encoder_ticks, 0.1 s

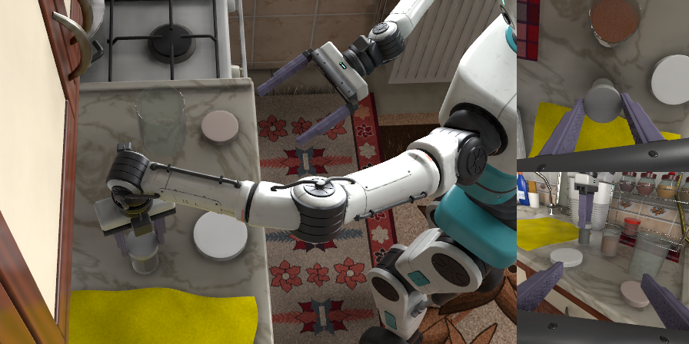R joints 72 6 -92 104 -163 28 -123, 387 286 1039, 26 93 -26, 96 -26 0, 128. L joints -37 113 19 55 116 -85 -52, 403 668 1020, 0 0 -100, -45 -89 0, 59. Torso joints 380. Camera -156 1067 2478, 30 -39 -87, -75 -66 4
2867,2115,1005,3228,198,2367,652,128,1631,3329,2268,2672,3368,1079,1451,59,380

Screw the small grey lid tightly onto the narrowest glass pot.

2868,2113,1005,3225,199,2367,652,128,1615,3315,2297,2673,3345,1078,1155,49,380
